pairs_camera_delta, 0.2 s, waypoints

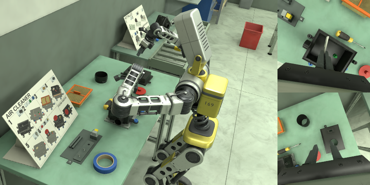R 9 -260 1908, -46 62 64, 45 -46 76, 39. L -86 43 1612, -37 76 54, 6 -55 83, 3. Base. Camera 1075, 11 -82 -56

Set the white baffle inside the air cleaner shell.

R: position x=+0 y=+0 z=+0 | L: position x=+0 y=+1 z=+1 rotation rx=+0.0 ry=-0.1 rz=-0.1 grip=-3
